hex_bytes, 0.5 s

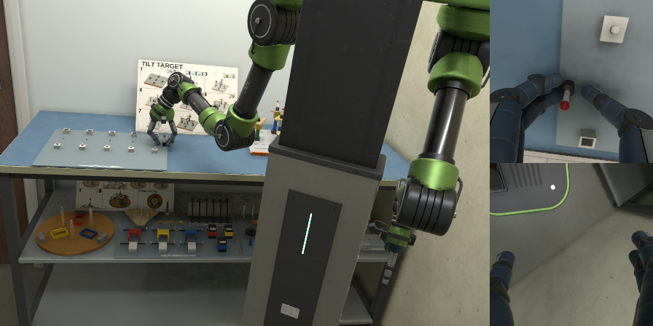R 528 750 1016, 8 98 19, 35 -21 91, 126, tips 0 -75 146, 12 74 147, -12 74 147. L -238 634 1482, 7 100 1, -99 7 -15, 20, tips 0 19 145, 12 -18 147, -12 -18 147. Base. Camera 1509, 5 42 91, 99 -12 0

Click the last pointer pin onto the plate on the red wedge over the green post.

800800800800800800000800800800800800800800800800800800800800800800F598007DA7F38008237F48008237F4800800800
